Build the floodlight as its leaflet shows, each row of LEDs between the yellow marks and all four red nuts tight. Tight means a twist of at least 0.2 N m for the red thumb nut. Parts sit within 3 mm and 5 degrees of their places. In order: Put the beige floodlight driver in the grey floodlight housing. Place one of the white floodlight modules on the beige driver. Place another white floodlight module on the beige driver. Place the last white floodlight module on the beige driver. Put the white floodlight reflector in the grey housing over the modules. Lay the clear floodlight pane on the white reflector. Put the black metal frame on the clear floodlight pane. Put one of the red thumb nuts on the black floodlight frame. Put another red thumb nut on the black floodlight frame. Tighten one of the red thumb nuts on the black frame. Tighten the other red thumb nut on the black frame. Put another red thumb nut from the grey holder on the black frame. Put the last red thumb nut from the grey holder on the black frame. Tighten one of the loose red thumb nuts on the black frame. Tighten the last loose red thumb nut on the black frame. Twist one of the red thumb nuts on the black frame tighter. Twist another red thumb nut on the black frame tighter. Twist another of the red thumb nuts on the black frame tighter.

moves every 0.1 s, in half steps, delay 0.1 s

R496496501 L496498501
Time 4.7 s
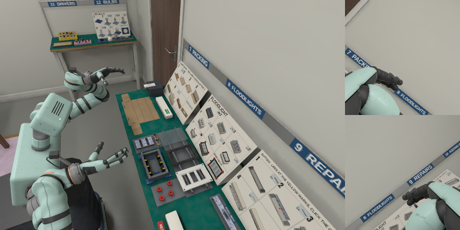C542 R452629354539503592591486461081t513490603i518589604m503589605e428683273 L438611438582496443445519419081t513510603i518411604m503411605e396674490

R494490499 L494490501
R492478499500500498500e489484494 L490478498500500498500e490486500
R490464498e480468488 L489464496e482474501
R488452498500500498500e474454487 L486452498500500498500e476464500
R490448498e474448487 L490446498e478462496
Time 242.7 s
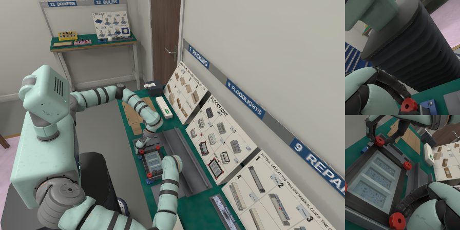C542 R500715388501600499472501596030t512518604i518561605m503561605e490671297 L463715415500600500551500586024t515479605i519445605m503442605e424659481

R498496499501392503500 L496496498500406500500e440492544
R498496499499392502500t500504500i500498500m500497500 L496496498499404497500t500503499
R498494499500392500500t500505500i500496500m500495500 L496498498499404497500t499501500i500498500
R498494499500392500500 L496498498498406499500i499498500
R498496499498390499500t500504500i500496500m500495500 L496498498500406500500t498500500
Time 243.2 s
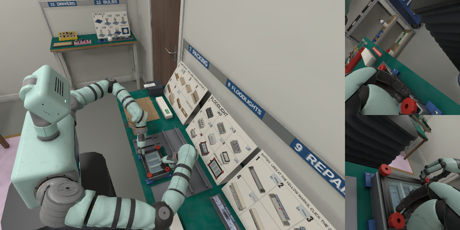C542 R500715388500600501403500525023t513521604i518558605m503557605e493668319 L463715415500600500462499593030t514482604i518441605m503439605e410655491

R500496500498398499500t500501500i500501500m500500499 L497498497500406500500i499498500
R500496500498440499500t500505499i500498500m500499500 L498498495499406497500i500499500
R498496499498490499500t501509498i500496499m500499499 L500496496502404496500t499497500i500503500m500502500
R497496497498546499500t501510497i500494498m500497499 L502496496501404498500t500495500i500505500m500505500
R496496494500580500500t500511497i500493498m500496499 L503494497501412498500
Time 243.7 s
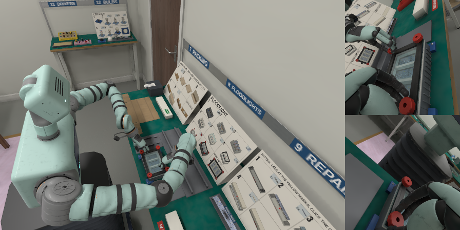C542 R500715389500600499400500495020t513523604i518556605m503555605e493665328 L463715415499600499404499527026t513480604i518442605m503441605e410665488

R497496497500558500500 L502494496503446497500t500496500i500504500m500505500
Rt502511497 L499496497503480497500i500502500m500501500
R496496498 Lt501493498i500504499m500501499
Lt502489497i500505498m500502499
Rt503510498i499495499 Lt501492498
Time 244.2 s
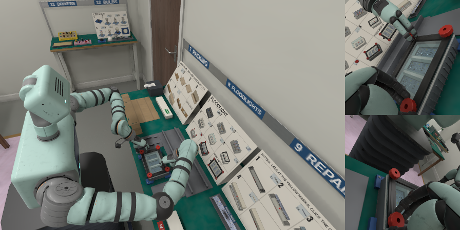C542 R500715388500600499402500520019t511524604i518555605m503554605e493667321 L464715414500600500400500502020t513477604i518445605m503444605e413669485

Lt501494499i500504499
R496496498500526500500 L498498499500478500500t501492498i500505499m500503499
R496498498500570500500 L500498500500440500500t500493499i500504500
R496498498500598500500 L501496498502438501500i499504499m500502499
R496496498500606500500 L500496496t500492498i499505499
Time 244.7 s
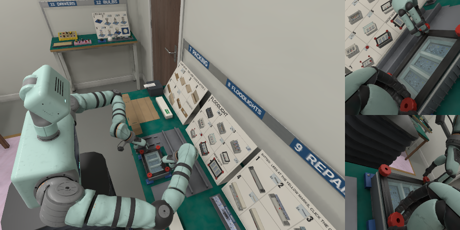C542 R500715388500600499421501561019t512523604i518555605m503554605e493670310 L464715414500600500404500471020t512477604i518446605m503445605e419673479

R496498498503608499500t503511497 L498498499502518501500t501491498
R496498500503608499500 L496498500500560500500t502492498
R495496502502608501500e487500447 L496498500500586500500i500504499m501502500
R497498503502608501500 L496498500500596500500t501492498
R497498503503608499500 L496498500498598499500t501491497i500506498m501503499
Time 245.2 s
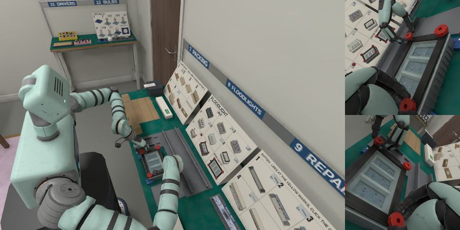C542 R500715388499600499512501599019t512524604i518555605m503554605e489670293 L463715414499600501403499525019t513476604i518445605m503444605e410667488

R497496503501608498500 L497498501498598499500m500504499
R497496503501608498500 L497498501498598499500t501491498
R499498502501608498500 L497498501497596501500
R499496502501610498500 L499496502497594501500
R499496502501610498500 L500496500498594499500
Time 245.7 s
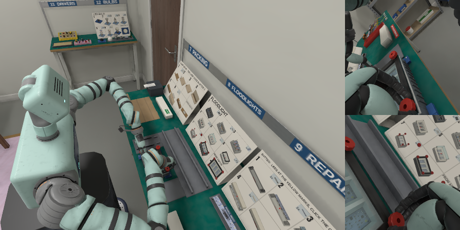C542 R500715389498600500592501540019t512524604i518555605m503554605e489677305 L463715415500600501462499593019t513476604i518446605m503445605e410654491

R498496504499582497500t501505499i500497500m500499500 L500498500498594499500
Rt499500500i500499500m500499500 L500496500497594501500
R500496500499480497500t500499500i500501500m500501500 L501496498499596502500
R498498499500430500500t501498500i500502500m500501500 L499498497502596501500t499491497
R496498498500402500500t501498500i500503500m500502500 L499498497502596501500
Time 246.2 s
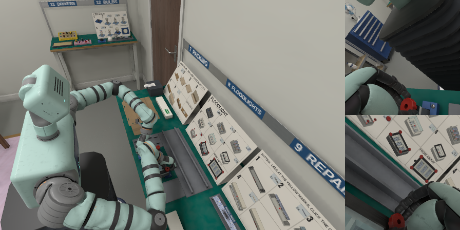C542 R500715389499600500595501530022t512522604i518556605m503556605e488679308 L463715415500600499550501586019t514476604i518446605m503445605e424657481

R497496497501392498500t501497500i500504500m500503500 L501498498502596501500
R498496495502392501500t500496500m500504500 L501496498502572501500t499495499i500503500m500501500
R498496495502392501500t500497500 Lt500500501i500500501m500499500
R499496497502392501500i500501500 L496498498503484499500t500501500i500499500
R499496497502392501500i500501500m501501500 L496498498501438498500t499501500i500499499m500498500
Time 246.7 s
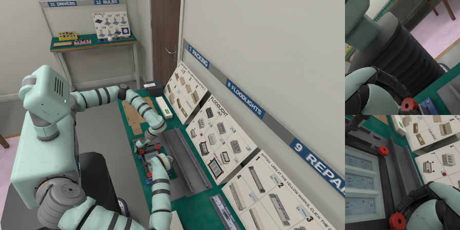C542 R499716388500600498523502597030t512518604i518560605m503560605e489670293 L463715415500600500582501557021t515478605i518445606m503445605e432656474

R500494500501392503500 L496498498500412500500t499502499i500498499m500497500
R500494500501394503500i500501500e510504550 L496498500500406500500t500502500i500497500m500496500
R498494499501394503500m500501500 L496498500500406500500t501503500i500496500m500496500
R498496499501392503500 L496498498500404500500e442488541
R498496499501390503500t501505500i500495500m500495500 L498498499501404498500t499502500
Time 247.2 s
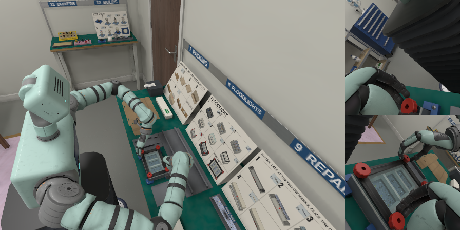C542 R500715388500600500428500570031t512517604i518561605m504561605e492669306 L463715415500600500507500600029t514482605i519441605m503440605e417656487

R498496499500392500500 L498498499499404497500i499498500
R498496499498392499500t500505500 L496498498498406499500
R498496499498392499500t500501500i500499500m500499500 L495496496500406500500t499500500
R500496500498418499500t500504499i500498499m500499499 L498496495501406498500
R500496500498464499500t500508498i500495499m500498499 L500496496499404497500
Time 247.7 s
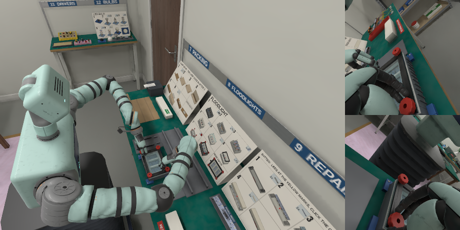C542 R500715388500600500402500482022t513522604i518557605m504556605e493663330 L463715415499600501426499567031t513483605i518439605m503439605e409655491

R497496497498518499500t501511497i500493498m500497498 L502496496499402497500t500495500i500503501m500505500
R497496497498570499500t500508498i500495499m500498499 L504496495502402496500
R497498497498598499500i500495499m500498500 L504494495503404497500t500495500i500504500
R497496497501606498500t501509498i499494499m500498500 L502494496503404499500t500499500i500501500m501500500
R496496498503608499500t502510498 L499496497503428497500t500496499i500503499m501501499
